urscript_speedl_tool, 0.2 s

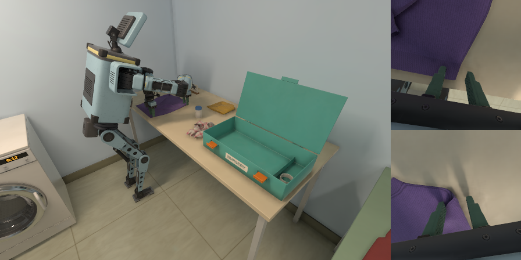R -101 720 1547, 0 100 -1, 62 0 -79, 38. L -358 718 1347, 0 100 0, 61 0 -79, 36. Base. Camera 1547, -1 55 84, 100 2 0

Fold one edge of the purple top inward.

speedl(in_tool([-0.003, 0.003, 0.045, 0.00, 0.00, 0.00]), a=5) # right
rq_move(166) # right
speedl(in_tool([-0.003, -0.001, 0.047, 0.00, 0.00, 0.00]), a=5) # left
rq_move(170) # left
set_base([0.000, 0.000, 0.00])
